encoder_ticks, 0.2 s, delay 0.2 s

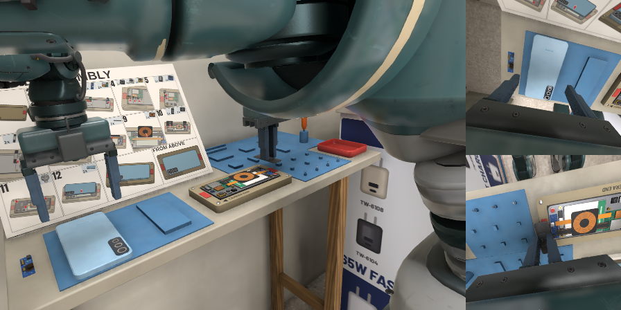R joints 72 28 -81 113 -105 96 79, 378 -64 49, 0 0 -100, -7 100 0, 14. L joints 86 79 -92 122 -94 86 43, 362 341 74, 0 0 -100, 1 -100 0, 92. Torso joints 380. Base. Camera -116 395 271, 77 -56 -31, -60 -80 -6
2868,2369,1127,3333,858,3142,2942,14,3028,2945,1004,3433,981,3024,2542,92,380,0,0,2048

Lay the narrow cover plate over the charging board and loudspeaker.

2858,2327,1118,3342,845,3149,3026,10,3027,2945,1003,3433,980,3023,2542,92,380,0,0,2048
